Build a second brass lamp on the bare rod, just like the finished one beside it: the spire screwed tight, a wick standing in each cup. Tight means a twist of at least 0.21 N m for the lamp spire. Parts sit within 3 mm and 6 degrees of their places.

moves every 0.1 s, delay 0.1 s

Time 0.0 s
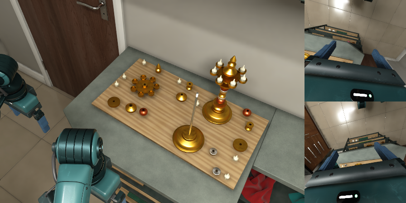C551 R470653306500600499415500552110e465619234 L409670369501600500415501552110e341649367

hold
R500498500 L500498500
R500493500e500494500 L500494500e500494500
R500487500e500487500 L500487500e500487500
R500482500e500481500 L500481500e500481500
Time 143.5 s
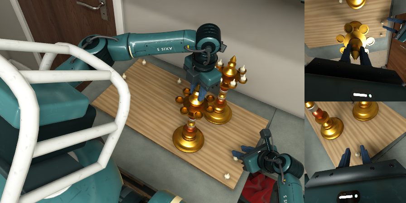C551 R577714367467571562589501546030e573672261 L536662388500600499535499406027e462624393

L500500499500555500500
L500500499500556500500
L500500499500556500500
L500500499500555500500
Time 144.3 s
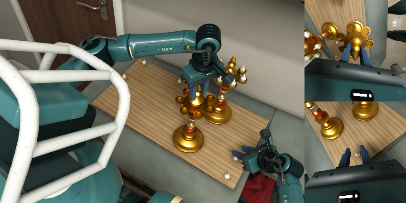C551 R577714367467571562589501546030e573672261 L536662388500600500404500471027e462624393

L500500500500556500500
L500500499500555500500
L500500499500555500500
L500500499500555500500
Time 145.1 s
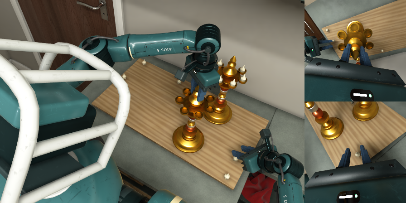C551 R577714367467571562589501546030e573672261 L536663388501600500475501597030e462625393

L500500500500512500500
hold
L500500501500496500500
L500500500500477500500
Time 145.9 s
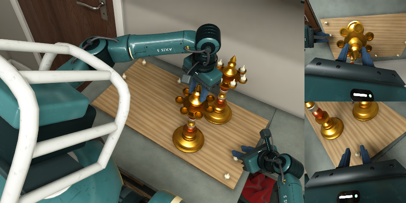C551 R577714367467571562589501546030e573672261 L536663388501600500423501564037e463626393

L500500499500445500500
L500500500500445500500
L500500500500445500500
L500500500500445500500
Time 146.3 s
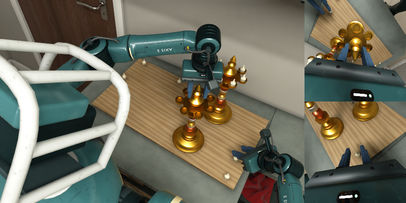C551 R577714367467571562589501546030e573672261 L536663388501600500401501488037e462625393

L500500500500444500500
L500500500500445500500
L500500500500445500500
L500500500500445500500
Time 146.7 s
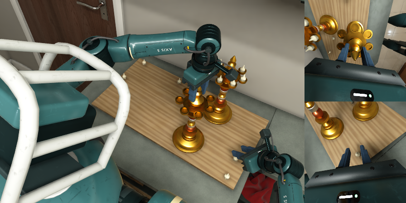C551 R577714367467571562589501546030e573672261 L536663388500600500441500419037e462625393

L500500500500445500500
L500500500500444500500
L500499500500445500500
L500499500500446500500
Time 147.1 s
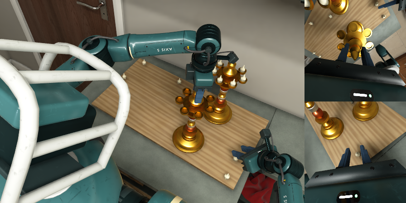C551 R577714367467571562589501546030e573672261 L536663388500600499518499402037e462624393

L500500500500445500500
L500500500500445500500
L500500500500445500500
L500500500500445500500
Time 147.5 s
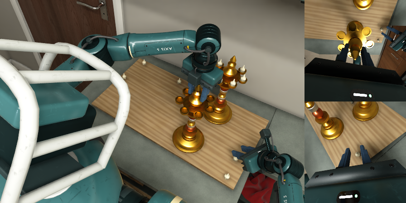C551 R577714367467571562589501546030e573672261 L536663388501600499589499455037e462624393

L500500500500445500500
L500500500500445500500e500502500
L500500500500445500500
L500501500500445500500
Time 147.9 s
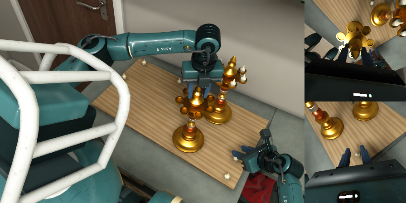C551 R577714367467571562589501546030e573672261 L536663388501600500597499524037e462624393

L500500500500445500500
L500500500499445500500
L500500500499448500500
L500500501500467500500
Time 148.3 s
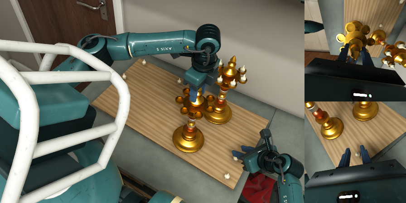C551 R577714367467571562589501546030e573672261 L536663388501600499550500587037e462623393

hold
hold
hold
L499500500500500500472
hold
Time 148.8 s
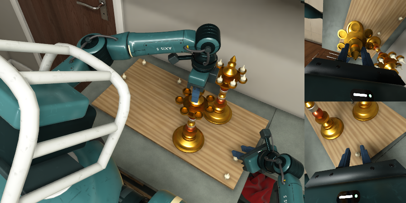C551 R577714367467571562589501546030e573672261 L536663388501600500541500591037e462623393

hold
hold
hold
hold
L500500499500512501500
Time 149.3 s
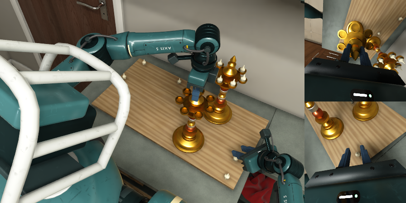C551 R577714367467571562589501546030e573672261 L536663388501600500541500591027e461623393

L500500499500534501500
L500500499500550500500
L500500499500555500500
L500500499500555500500
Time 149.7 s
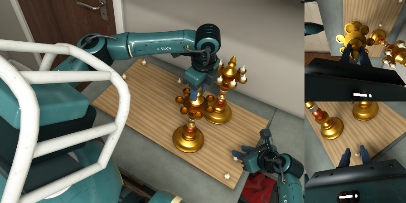C551 R577714367467571562589501546030e573672261 L536663388501600500581500558027e462623393

L500500499500555500500
L500500499500555500500
L500500499500555500500
L500500499500556500500
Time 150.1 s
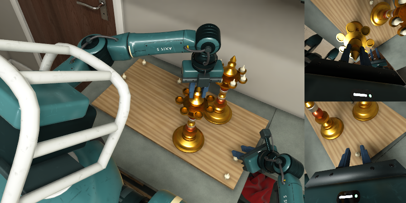C551 R577714367467571562589501546030e573672261 L536663388501600500596499472027e462624393

L500500499500556500500
L500500499500556500500
L500500499500555500500
L499500499500555500500
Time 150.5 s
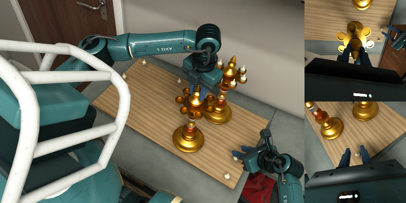C551 R577714367467571562589501546030e573672261 L536663388501600500553499415027e462624393

L499500499500555500500
L499500499500555500500
L499500499500555500500
L499500500500556500500
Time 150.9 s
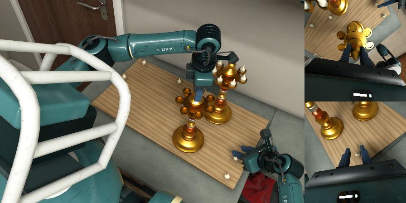C551 R577714367467571562589501546030e573672261 L536663388501600500465500406027e462624393

L499500500500556500500
L500500500500555500500
L500500500500555500500
L500500500500555500500
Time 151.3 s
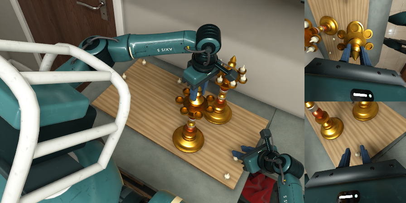C551 R577714367467571562589501546030e573672261 L536663388500600500408500462027e462625393

L500500500500555500500
L500500500500555500500
L500500500500555500500
L500500500500555500500
